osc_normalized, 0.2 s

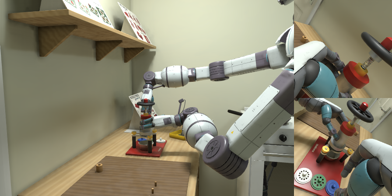R 836 -312 168, 0 0 -100, -5 100 0, 15, tips 22 33 153, 23 83 155, 9 54 93. L 768 -129 152, 85 -40 -35, -43 -90 0, 42, tips 21 -27 153, 33 -89 154, 9 -90 154. Base. Camera 282 1089 457, 37 -92 -12, -93 -37 -1

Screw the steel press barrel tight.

[0.000, 0.000, 0.000, 0.000, 0.000, 0.000, 0.75, 0.000, 0.000, 0.000, 0.000, 0.000, 0.000, 0.000, 0.000, 0.000, 0.007, 0.007, 0.000, -0.005, -0.002, -0.217, 0.54, 0.000, 0.000, 0.000, 0.000, 0.000, 0.000, 0.000, 0.000, 0.000, 0.000, 0.000, 0.000]
